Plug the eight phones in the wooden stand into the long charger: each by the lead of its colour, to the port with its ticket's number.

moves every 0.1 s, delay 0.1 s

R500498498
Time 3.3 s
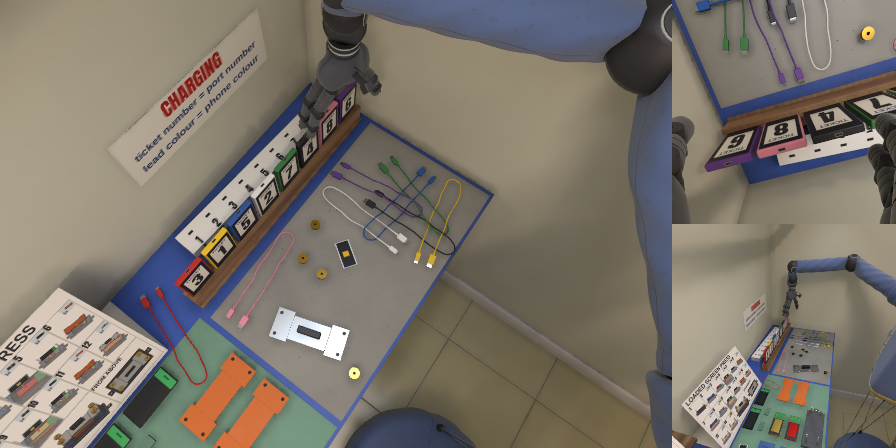C569 R504705397500600500417500445152t500408677i515590678m485590678e601607349

R500493498e496497499
R499484498e495485495
R499478498e493476492
R500477497e493475491
R500483498e494484494
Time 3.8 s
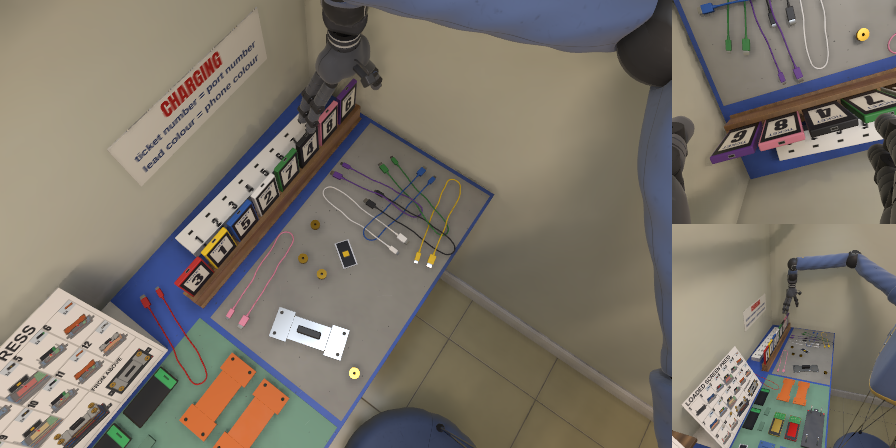C569 R504697397500600500417500444152t500408677i515590678m485590678e600597345

R500492499e495495498
hold
R500499499
hold
hold
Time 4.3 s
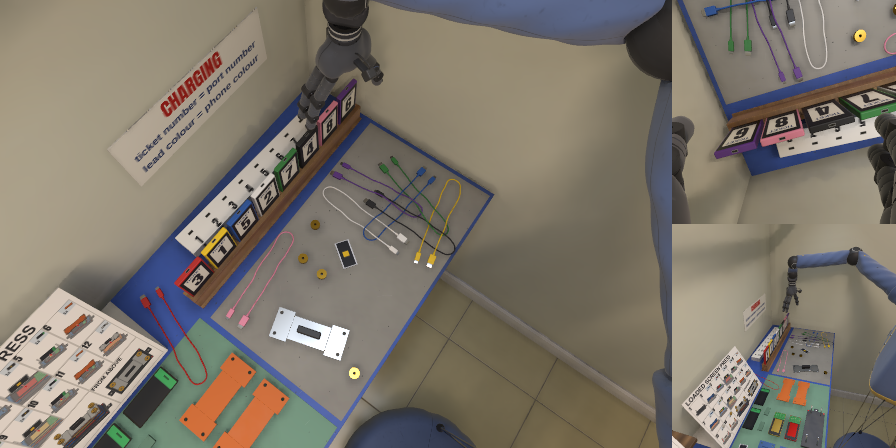C569 R504696397500600500417500445152t500408677i515590678m485590678e599595345

hold
R499497497
R499497496
hold
R500498498
